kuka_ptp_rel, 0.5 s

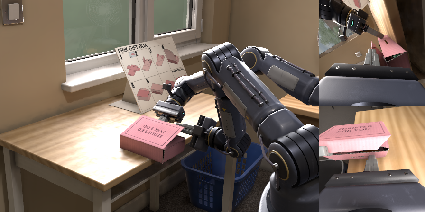R joints 3 73 -10 44 46 74 -114, 661 -70 30, 0 82 -57, 100 0 0, 0. L joints -31 75 5 103 32 -91 -148, 557 -63 77, 100 0 0, 0 55 -84, 1. Torso joints 428. Base. Camera -176 1061 609, 56 -76 -32, -80 -60 3

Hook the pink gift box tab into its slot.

R: GRIP(3.2)
L: PTP_REL {A1 -0.42, A2 1.47, A3 -0.42, A4 -1.25, A5 0.37, A6 -0.22, A7 -0.65}
L: GRIP(0.0)
